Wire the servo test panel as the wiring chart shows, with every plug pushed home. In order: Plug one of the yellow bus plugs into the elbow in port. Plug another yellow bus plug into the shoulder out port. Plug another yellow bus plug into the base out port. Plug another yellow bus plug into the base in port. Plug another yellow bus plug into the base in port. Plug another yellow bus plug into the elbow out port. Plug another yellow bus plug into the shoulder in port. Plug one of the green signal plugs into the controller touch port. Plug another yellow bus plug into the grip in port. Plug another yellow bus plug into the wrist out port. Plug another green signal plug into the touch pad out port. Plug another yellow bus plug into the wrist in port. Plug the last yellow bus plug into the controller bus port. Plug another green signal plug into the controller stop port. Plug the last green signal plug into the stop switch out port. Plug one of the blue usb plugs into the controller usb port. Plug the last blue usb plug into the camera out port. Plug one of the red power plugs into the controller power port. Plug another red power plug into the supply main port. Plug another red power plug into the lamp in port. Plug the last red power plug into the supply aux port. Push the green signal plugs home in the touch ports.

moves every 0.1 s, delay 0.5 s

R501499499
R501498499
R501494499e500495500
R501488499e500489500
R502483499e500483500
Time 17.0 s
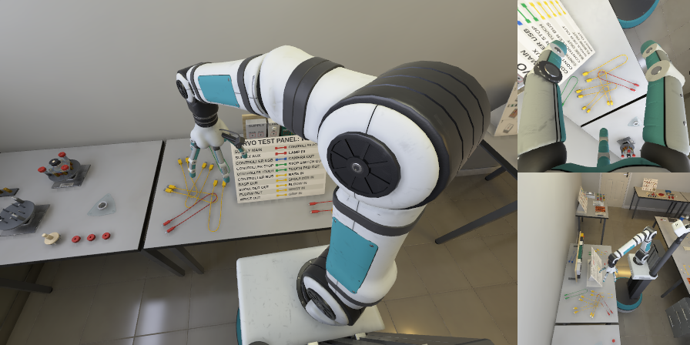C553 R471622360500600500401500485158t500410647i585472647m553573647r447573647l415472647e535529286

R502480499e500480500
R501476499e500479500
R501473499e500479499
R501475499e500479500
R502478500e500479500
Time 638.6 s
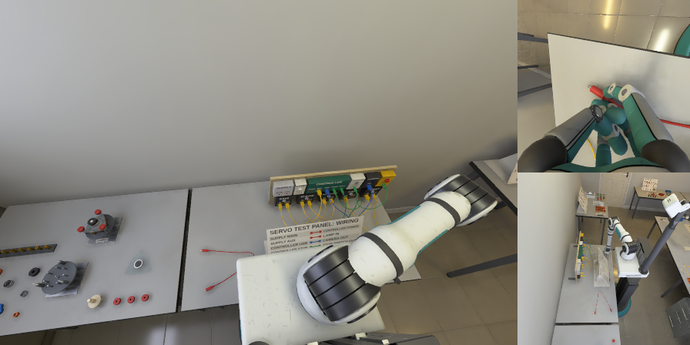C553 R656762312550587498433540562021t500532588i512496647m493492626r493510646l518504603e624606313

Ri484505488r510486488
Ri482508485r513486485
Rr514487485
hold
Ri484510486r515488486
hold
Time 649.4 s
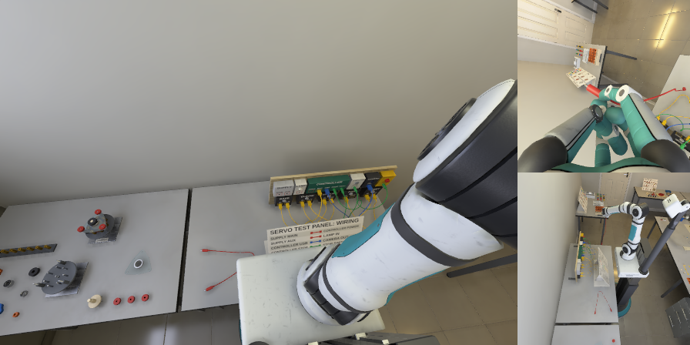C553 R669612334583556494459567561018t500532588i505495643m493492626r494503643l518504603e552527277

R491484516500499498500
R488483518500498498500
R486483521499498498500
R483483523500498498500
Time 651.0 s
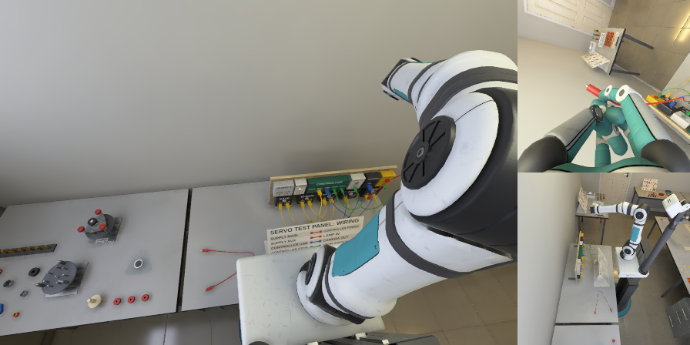C553 R640587368589545507459572556018t500532588i505495643m493492626r494503643l518504603e548527274

R457502507501491500500
R456504505501491500500
R456505503500491501500
R456506502500490501500
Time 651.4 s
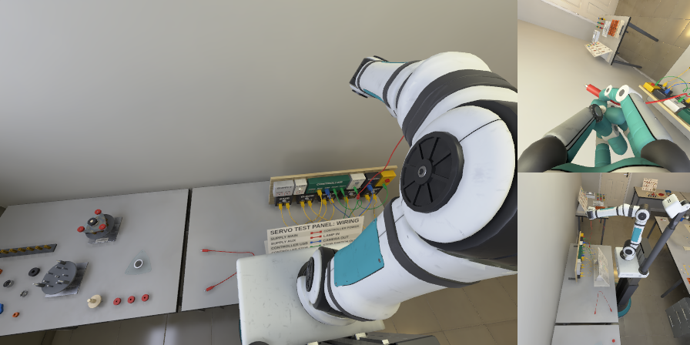C553 R622587376589544515455573551018t500532588i505495643m493492626r494503643l518504603e547527272

R457507500500490501500
R457508498500490501500
R456509498500489501500
R456510497499489501500
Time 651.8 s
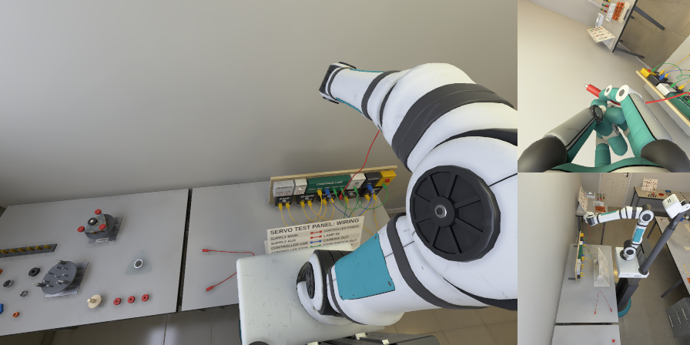C553 R602588379586543527449573545018t500532587i505495643m493492626r494503643l518504603e547527267

R457511497499489501500
R457512497499488502500
R457513496499488502500
R458513496499488502500
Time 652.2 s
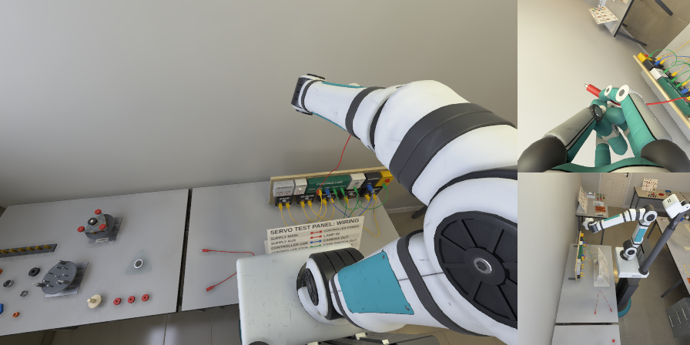C553 R582591380581544540442573537018t500532588i505495643m493492626r494503643l518504603e548527262

R458514496499488502500
R458514497499488502500
R458515497498488502500
R458515497498488501500
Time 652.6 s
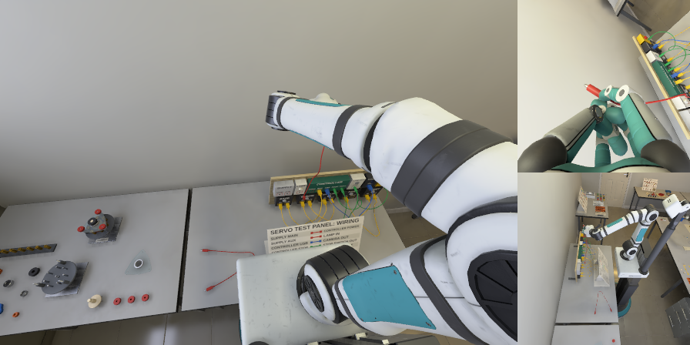C553 R562596379572545553436572526017t500532587i505495643m493492626r494503643l518504603e552528259

R458515498498488501500
R458515499497488502500
R459515500497488502500
R460516502497489502500
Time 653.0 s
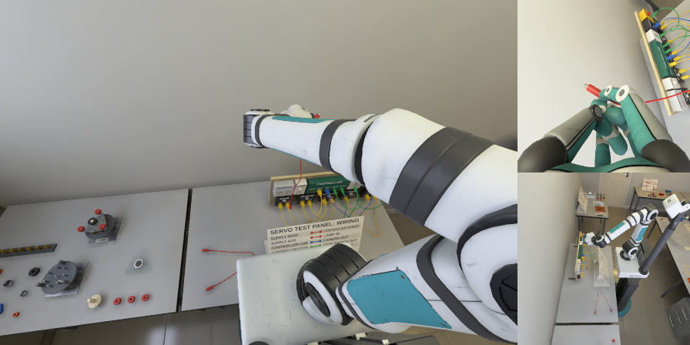C553 R542602377561547564431571513018t500532588i505495643m493492626r494503643l518504603e554528260

R460517504496490502500
R463516505496490502500
R466515505497491502500
R470514504497492502500
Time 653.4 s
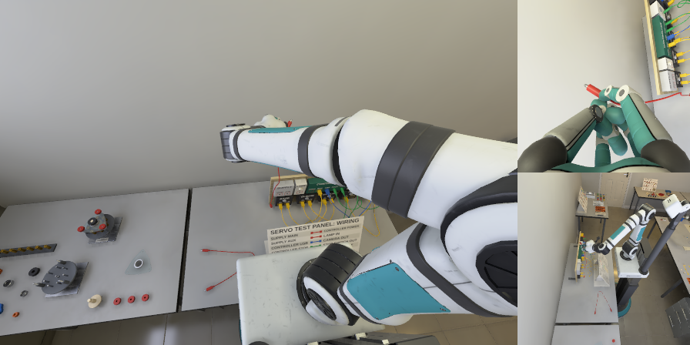C553 R523609376548550572429570498017t500532587i505495643m493492626r494503643l518504603e552527265

R472513504497493502500
R475511505498494502500
R478510505498494501500
R482510505498495501500
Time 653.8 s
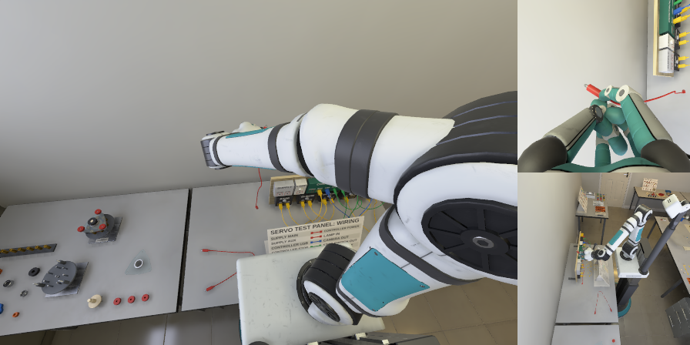C553 R505617378536555575429569484018t500532588i505495643m492492626r494503643l518504603e546527272

R485509505498496501500
R488507505499497501500
R491505504499497501500
R493504503499497501500
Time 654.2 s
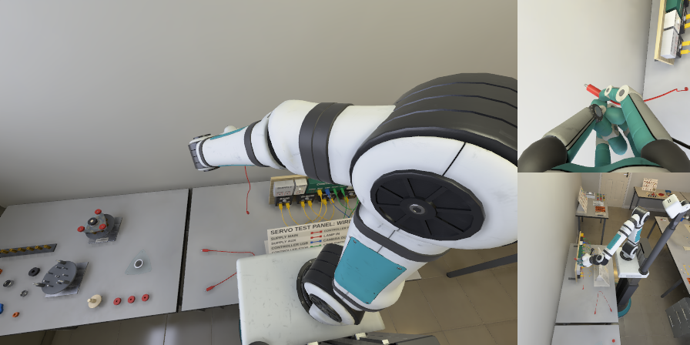C553 R492622380528558576430566475018t500532588i505495643m492492626r494503643l518504603e539527278

R496503502
R499501501
R501500500500500501500
hold
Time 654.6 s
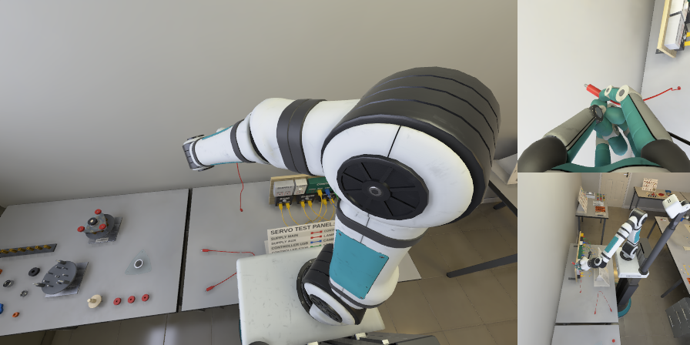C553 R485627383523560576431565470018t500532588i505495643m492492626r494503643l518504603e535528282

hold
R501499499
hold
hold
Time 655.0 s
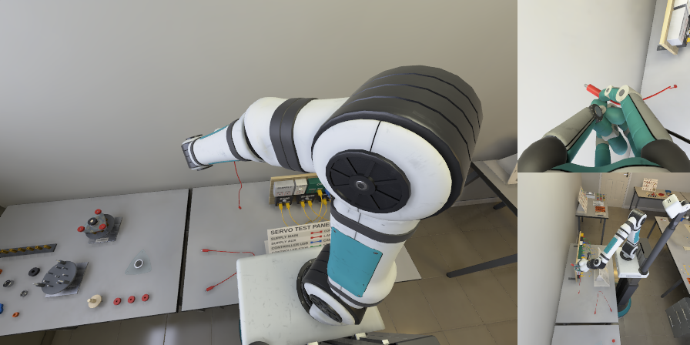C553 R483628384521561576431565468018t500532588i505495643m492492626r494503643l518504602e533529283

hold
hold
R502499499
R503498499
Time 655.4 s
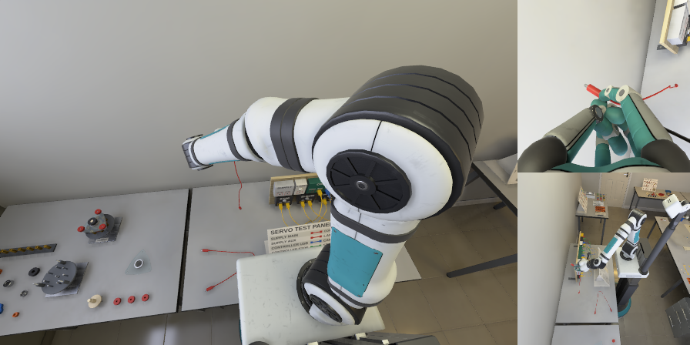C553 R483628384521561576430564468018t500532587i505495643m492492626r494503643l518504603e533529283

hold
hold
hold
hold
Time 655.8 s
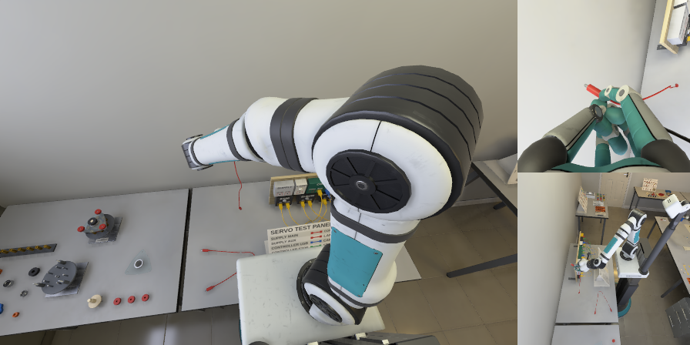C553 R483628384521561576430564468018t500532588i505495643m492492626r494503643l518504603e533529283

hold
R503509499497498500500
R504520499494494500500
R509529499490488499500
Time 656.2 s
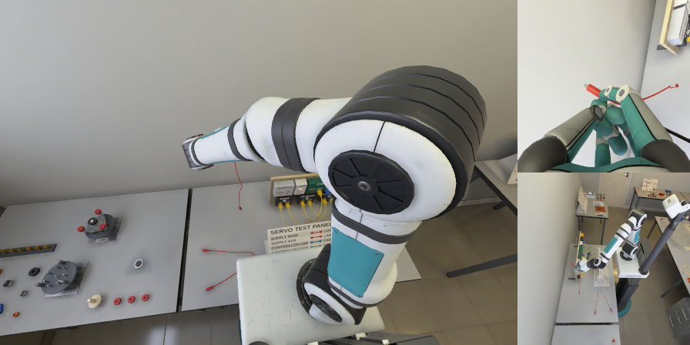C553 R483628384521561576430564468017t500532587i505495643m492492626r494503643l518504603e533529283

R514534499486483499500
R522535498486482500500
R527533497487483501500
R531532496488485501500
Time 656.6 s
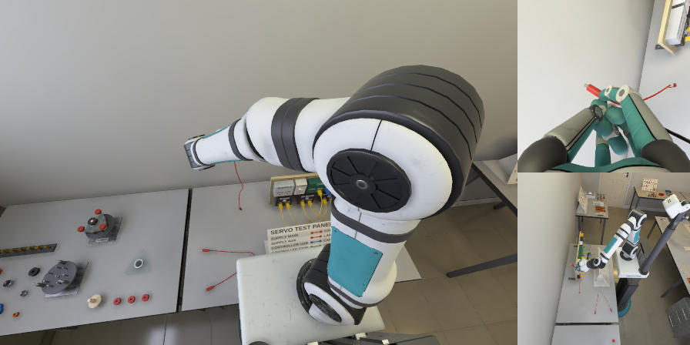C553 R484631384519564575431563464018t500532588i505495643m492492626r494503643l518504603e533529284

R533531497490487501500
R534531498492489501500
R535530498493491501500
R537529497494493502500
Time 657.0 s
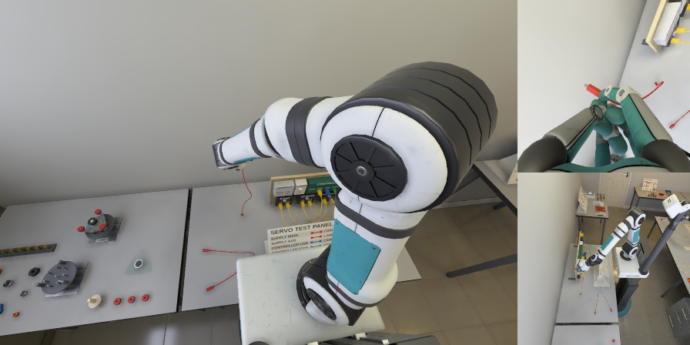C553 R490646383503577564444554438017t500532587i505495643m492492626r494503643l518504603e535529285

R537529496495495502500
R537528496496496502500
R537526497497497502500
R538525496498499501500
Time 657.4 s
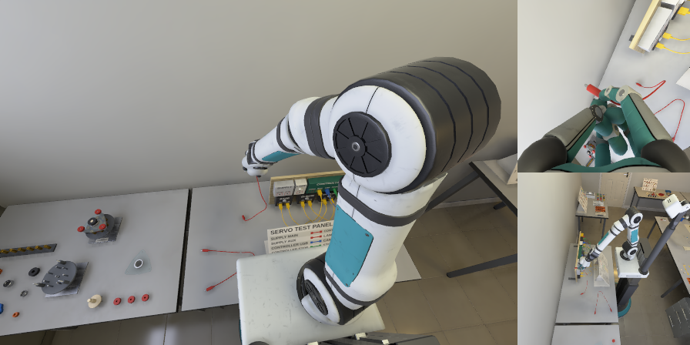C553 R503661382491585552457543421018t500532588i505495643m492492626r494503643l518504603e538529289

R539525495498500501500
R539524495499501501500
R540523495500502501500
R540522494500503500500
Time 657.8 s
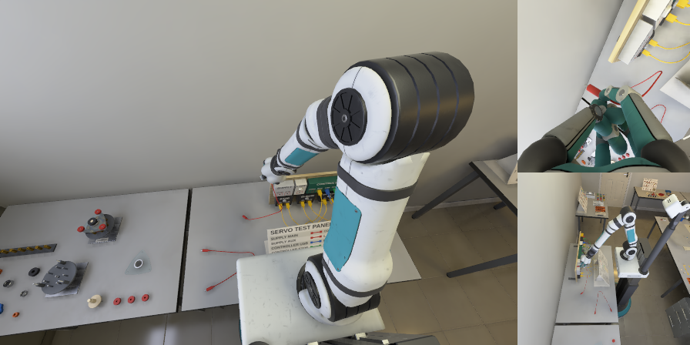C553 R519674381484588545462536415018t500532588i505495643m492492626r494503643l518504603e540532299

R540521494501503500500
R540521491501504499500
R539522488500505499500
R537523488500506499500
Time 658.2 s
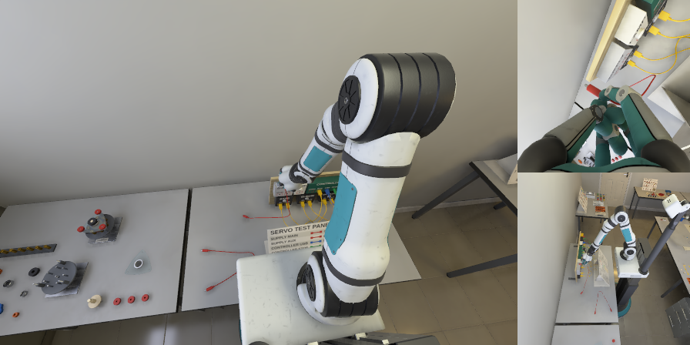C553 R535685379483589542461533414018t500532588i505495643m492492626r494503643l518504603e546536309

R536524491501506498500
R535525497503506498500
R533527502504507498500
R527531504504506497500
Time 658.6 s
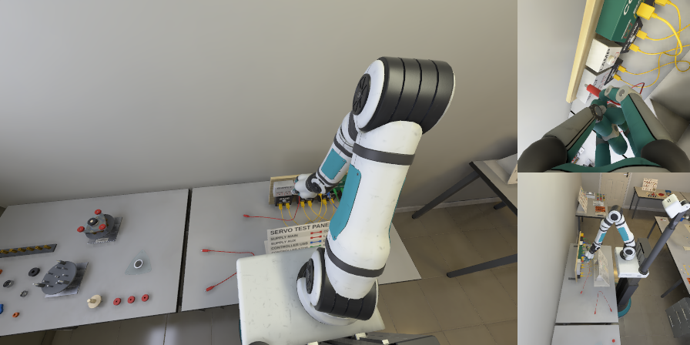C553 R552695376485589544456534417018t500532588i505495643m492492626r494503643l518504602e555541319

R518532504504504497500
R509527505503502498500
R503520504
R500510502
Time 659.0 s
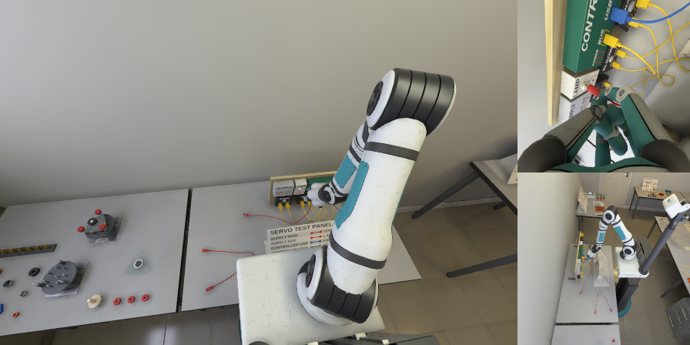C553 R568706374490588547450537422018t500532587i505495643m492492626r494503643l518504603e567550327

hold
hold
R500499499
hold
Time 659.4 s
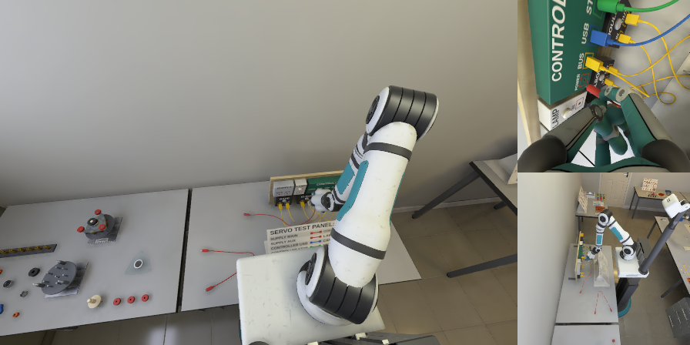C553 R575719376495585552447542426018t500532588i505495643m492492626r494503643l518504603e575563336

hold
hold
hold
hold
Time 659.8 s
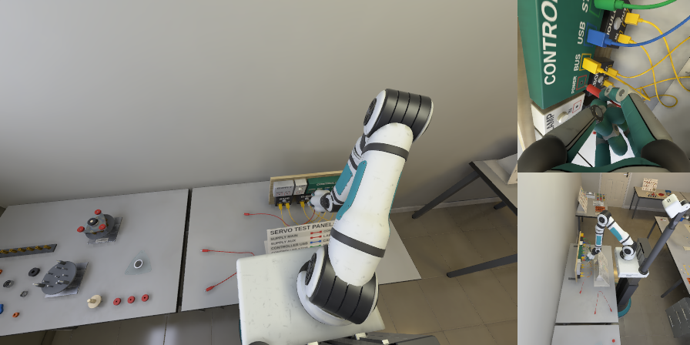C553 R575721377496585552447542426017t500532587i505495643m492492626r494503643l518504603e575566338

R499499499
R498499499
hold
hold
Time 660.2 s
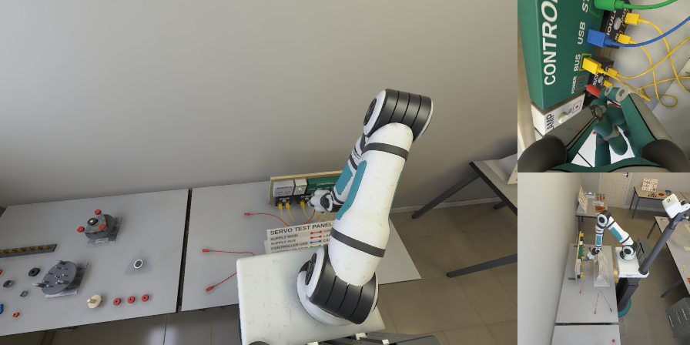C553 R575721377496585552447542426018t500532588i505495643m492492626r494503643l518504603e575566338

hold
hold
hold
hold
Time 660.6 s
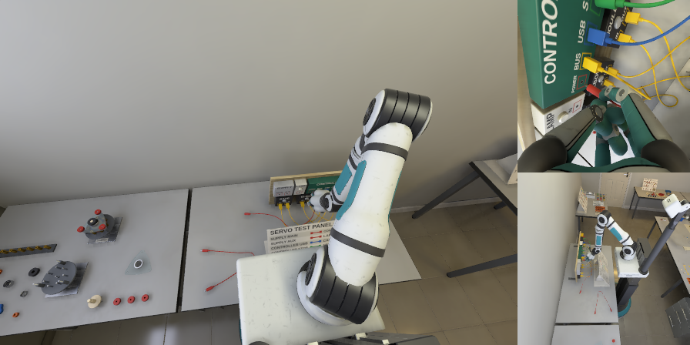C553 R574721377496586552447542426017t500532587i505495643m492492626r494503643l518504603e575566338

hold
hold
hold
hold
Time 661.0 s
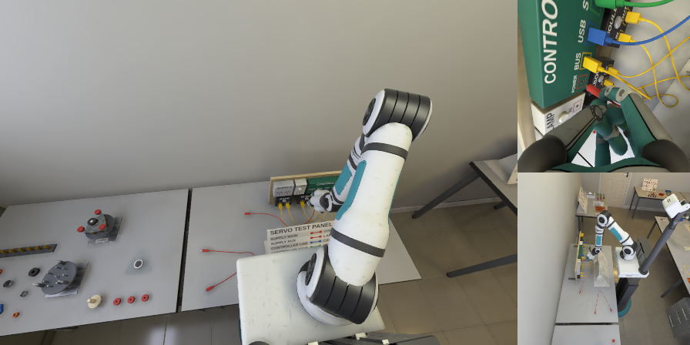C553 R574721377496585552447542426018t500532588i505495643m492492626r494503643l518504603e575566339

hold
hold
hold
R500500501498500500500
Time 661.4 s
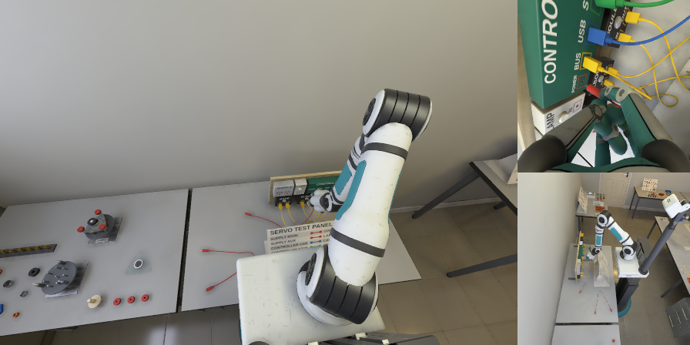C553 R574721377496585552447542426018t500532588i505495643m492492626r494503643l518504603e575566339

R500501503496499500500
R500501505496497499500
R500500504496497499500
R500499503496498500500
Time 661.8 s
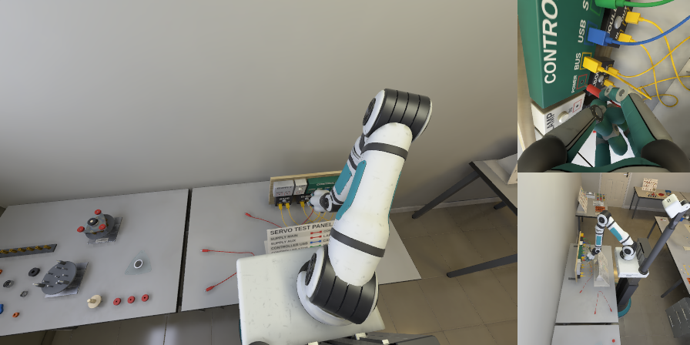C553 R574721377496585552447542426018t500532588i505495643m492492626r494503643l518504603e575566339

R500499501497499500500
R500499501
R500499502
R500499502
